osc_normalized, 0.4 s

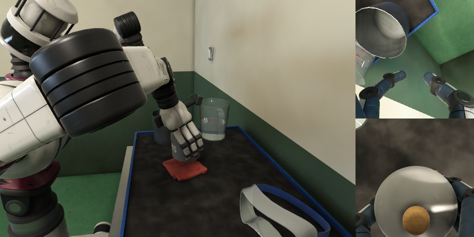R 534 -50 1038, 33 12 -94, 34 -94 0, 78, tips 0 -48 145, 23 41 147, 0 48 147, -23 43 147. L 437 238 1171, 29 24 -93, -71 70 -4, 28, tips 0 24 145, 23 -103 129, 0 -22 146, -23 -102 129. Camera 441 -644 1341, 11 93 -34, 99 -12 -1

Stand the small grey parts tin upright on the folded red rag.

[-0.008, -0.004, -0.065, 0.000, 0.000, 0.000, 0.01, 0.000, 0.000, 0.000, 0.000, 0.000, 0.000, 0.000, 0.000, 0.000, 0.000, 0.000, 0.000, 0.000, 0.000, 0.000, 0.000, 0.000, 0.000, 0.56, 0.000, 0.000, 0.000, 0.000, 0.000, 0.000, 0.000, 0.000, 0.000, 0.000, 0.000, 0.000]
